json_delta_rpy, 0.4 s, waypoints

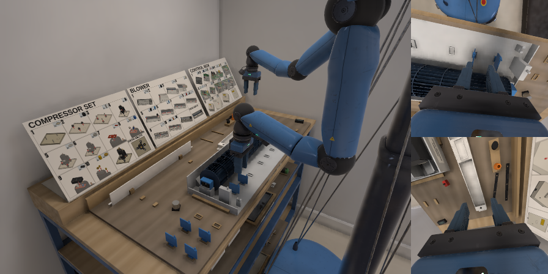R 603 -444 203, 0 0 -100, 100 -7 0, 51. L 355 160 106, 0 0 -100, 0 100 0, 34. Base. Camera -1 909 666, 50 -73 -46, -83 -56 -2

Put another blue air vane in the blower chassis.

{"right": {"position": {"x": 0.1, "y": 0.2, "z": 0.0}, "rotation": {"roll": -0.1, "pitch": 0.0, "yaw": 0.1}}, "left": {"position": {"x": -16.0, "y": 155.9, "z": 18.5}, "rotation": {"roll": 0.1, "pitch": 0.2, "yaw": 0.0}}, "base": {"forward": 0.0, "left": -0.1, "turn_left": 0.0}}
